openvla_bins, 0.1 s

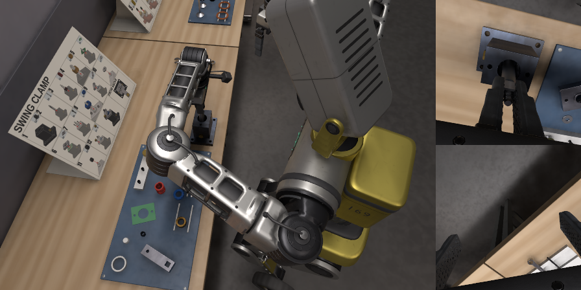R 167 -332 954, 2 50 86, -65 66 -37, 110. L -55 -119 952, 3 49 87, -14 86 -48, 11. Base. Camera 898, -2 -50 -87

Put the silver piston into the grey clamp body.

128 128 128 128 128 128 255 128 128 128 128 128 128 59 128 128 128
